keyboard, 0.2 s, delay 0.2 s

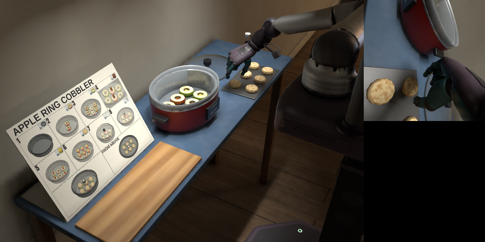R 206 828 1443, -13 95 28, -92 0 -40, 34, tips 15 13 125, 15 81 126, 6 44 74, -10 40 66, -21 39 59. Base. Camera 890, -1 59 81, 100 2 0

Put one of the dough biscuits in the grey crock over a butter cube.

> a1 f11 s1 z8
